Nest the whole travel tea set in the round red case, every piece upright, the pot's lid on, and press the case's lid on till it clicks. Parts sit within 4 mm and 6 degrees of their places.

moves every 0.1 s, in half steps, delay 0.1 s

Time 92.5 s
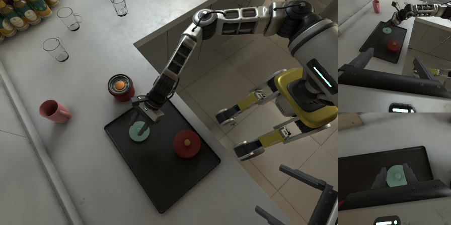C569 R466659290446565447430500572044e533616380 L559608241436555554568507573110e641631201

hold
R500502500
hold
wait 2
R501520503
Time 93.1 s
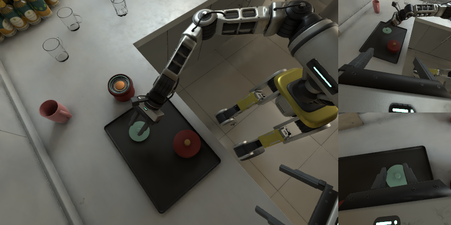C569 R466659290446565447430500572044e533616380 L559608241436555554568507573110e641631201

R503540504e501512498
R503546504
R501538503
R501526503
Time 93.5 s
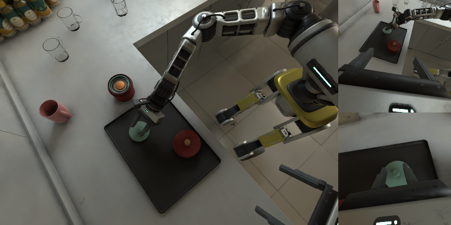C569 R466667291446565447430500572044e534618380 L559608241436555554568507573110e641631201

R501512503
hold
hold
R500500500500500500465
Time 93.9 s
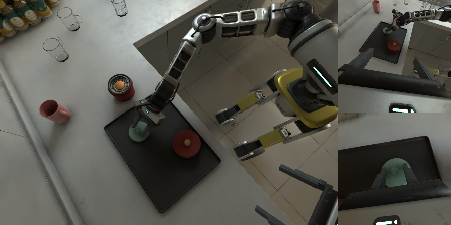C569 R466669291446565447430500572044e534620380 L559607241436555554568507573110e641631201

hold
hold
hold
R500498500
R500480500
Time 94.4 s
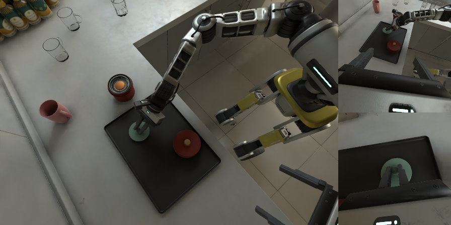C569 R466669291446565447430500572019e534620380 L559608241436555554568507573110e641631201

R499456502
R497428507499504502500
R494414517496508503500
R486410538496512505500
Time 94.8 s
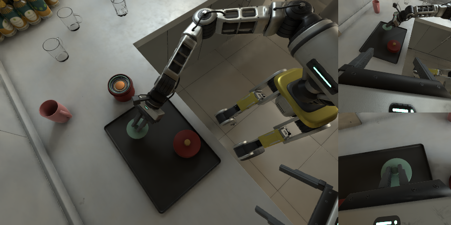C569 R466658292444564448432500573019e534616382 L559608241436555554568507573110e641631201

R477420562495514506500e504464546
R464448583495514506500
R458476595495514506500
R457494602495514506500
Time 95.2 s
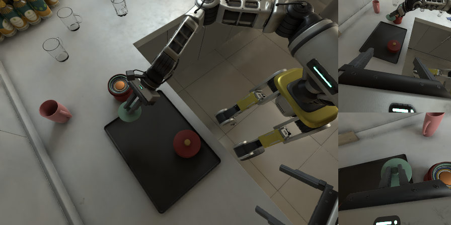C569 R460643308436560452440500580019e535610392 L559607241436555554568507573110e641631201

R458498600496514509500
R462500593497514507500
R469504583497512505500
R477508562497510505500e512500526
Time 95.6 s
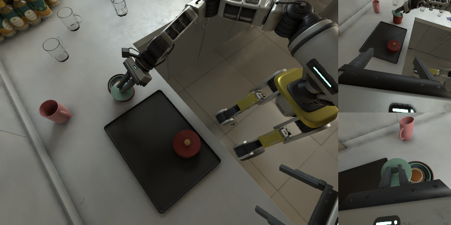C569 R451643329428555457449500586019e539611404 L559608241436555554568507573110e641631201

R483512539497508505500
R491508518
hold
hold
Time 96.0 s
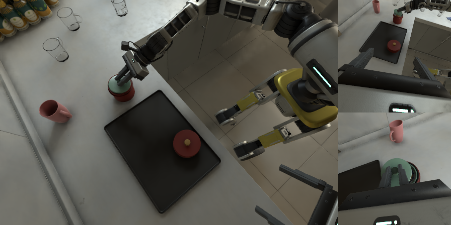C569 R448645336425552460452500588019e541612408 L559608241436555554568507573110e641631201

hold
R501500498
hold
R501500498
R501500498
R501500498
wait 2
R494502508
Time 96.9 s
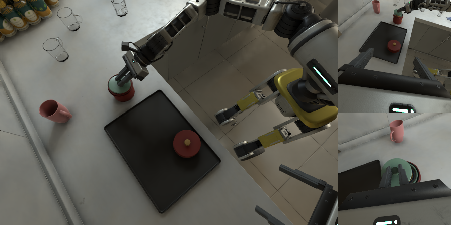C569 R448645336425552460452500588019e541612408 L559608241436555554568507573110e641631201

R488504516
R484506519
R485508517
R490510511
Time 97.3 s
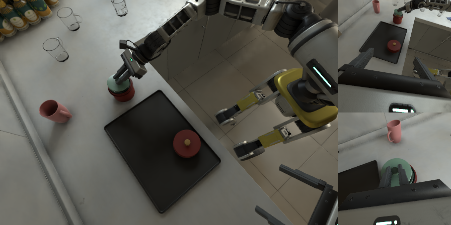C569 R445646339425552460452500588019e541612408 L559608241436555554568507573110e641631201

R498510504
R502512501
R502514501
R503512504501500498500
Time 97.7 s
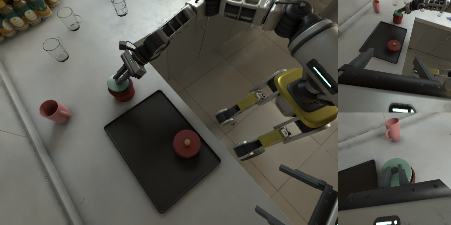C569 R445649340425552460452500588019e541613408 L559608241436555554568507573110e641631201

R506506505503500495500
R504504502505500489500
R498506499508500484500
R498508499511500483500
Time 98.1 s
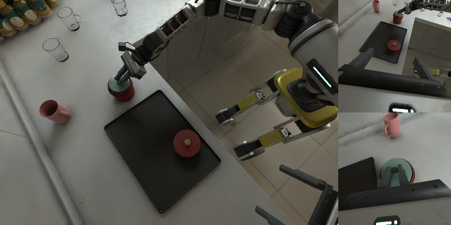C569 R445651340428558461452500588019e541613407 L559608241436555554568507573110e641631201

R498506499509500486500
hold
hold
R500500500
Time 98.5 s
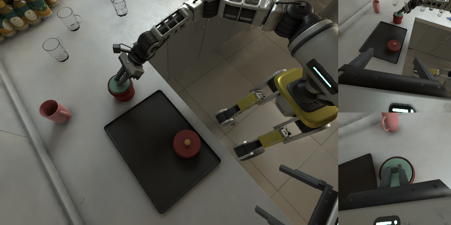C569 R445652340433565464452500588019e539611403 L559608241436555554568507573110e641631201

hold
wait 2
R501500498500500500523
hold
hold
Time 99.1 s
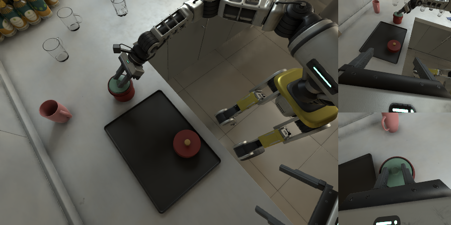C569 R445652340433565464452500588042e539611403 L559608241436555554568507573110e641631201

hold
R503490499500498500500
R508474493500492500500
R524468478501488498500
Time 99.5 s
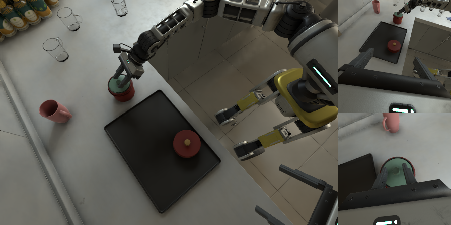C569 R445650340434565463451500587042e539611403 L559608241436555554568507573110e641631201

R546478456501486498500
R565486440500484500500e504488511
R575494432501484498500e505490509
R580498427501482498506e500498500
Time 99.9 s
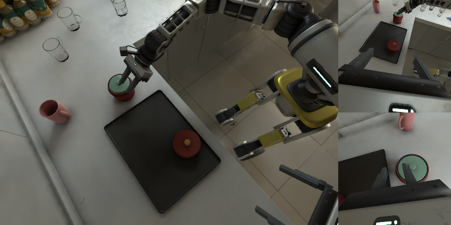C569 R457646329439566456442500581042e540608406 L559608241436555554568507573110e641631201

R580498427501480498500e496498494
R581500428501480498500e495498491
R581500428501482498500e494500488
R582502427501482498500e493502483
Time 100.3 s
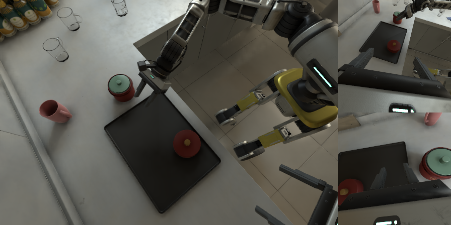C569 R475646313446567448431500572048e540608405 L559608241436555554568507573110e641631201

R582502427501480498500e488498474
R581502424501480498500
R579504425501482498500
R578500427501482498500
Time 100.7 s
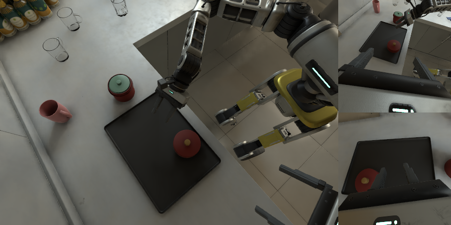C569 R493646297455568442421500561048e537608399 L559608241436555554568507573110e641632201

R581500430501484498500
R577504433500486500500
R571512437500486500500e490504453
R555522451501490498500
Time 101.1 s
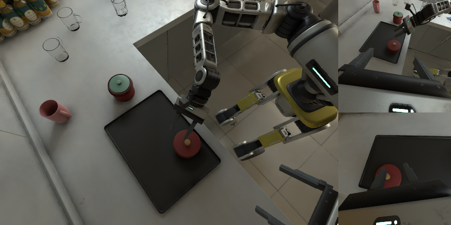C569 R510647281462568437414500552048e534609389 L559608241436555554568507573110e641631201

R533530469
R516526485500498500500
hold
hold
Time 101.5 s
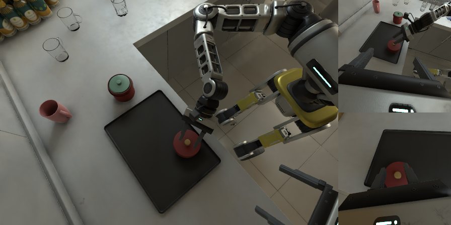C569 R517652275465569436413500549048e533612382 L559608241436555554568507573110e641631201

hold
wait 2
R497500501
hold
R499500502
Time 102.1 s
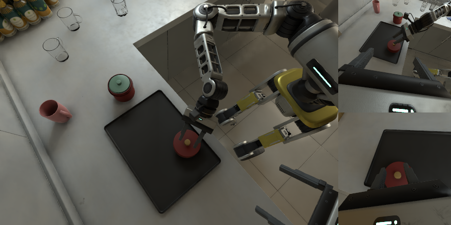C569 R516652276465569436413500548048e533612383 L559608241436555554568507573110e641631201

hold
hold
hold
R501522503
R502542505
